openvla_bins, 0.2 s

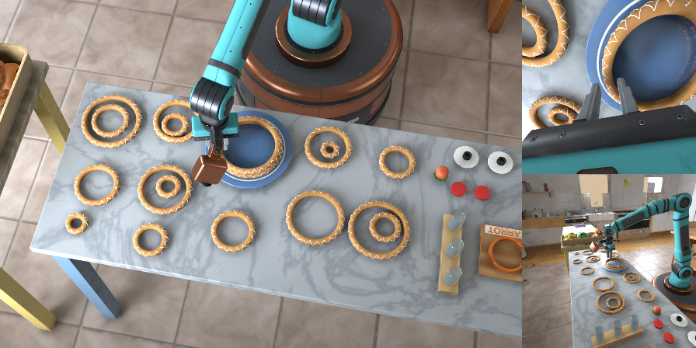R -110 -73 1771, 1 43 90, 99 -10 4, 27. Camera 1620, -1 -43 -90

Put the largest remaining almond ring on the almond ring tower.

113 118 121 128 129 131 64
